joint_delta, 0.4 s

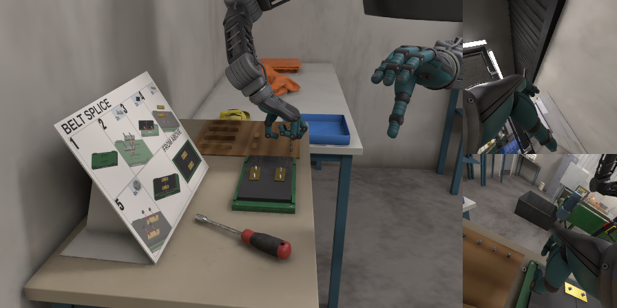R joints 61 43 -95 97 -75 67 93, 355 -123 60, -6 -6 -100, -69 73 0, 20, tips 17 23 106, 17 71 108, 7 44 74, -10 40 66. L joints -9 46 -14 130 -44 -53 78, 539 325 299, 79 22 -57, -55 -15 -82, 96, tips 15 12 123, 21 -106 124, 4 -106 125, -13 -107 122. Torso joints 551. Base. Camera 1045 698 479, -49 -78 -39, -84 54 -2

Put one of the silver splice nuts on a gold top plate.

R465684480657463456461501t500500500i500501500m500500500r500500499 L501499499500500499499500t500500500i500500500m500500500 B500500500
